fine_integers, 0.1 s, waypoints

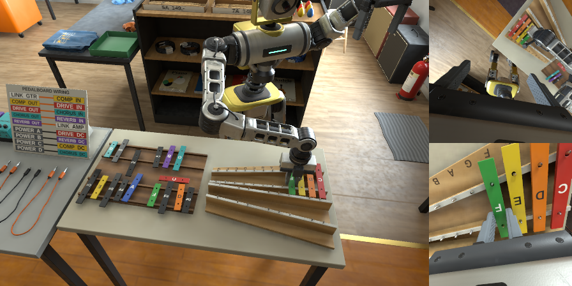R 458 -75 51, 0 0 -100, 46 89 0, 21. L 384 122 537, 0 0 -100, 0 -100 0, 110. Base. Camera 944 -542 852, -67 24 -70, 34 94 0
45817,-7477,5123,7515,30478,-9,2142,38446,12167,53703,31409,20,3,11000,0,0,0

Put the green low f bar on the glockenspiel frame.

45820,-7477,5119,7553,30439,20,3642,38488,12081,53778,31407,14,5,11000,24,-9,-6
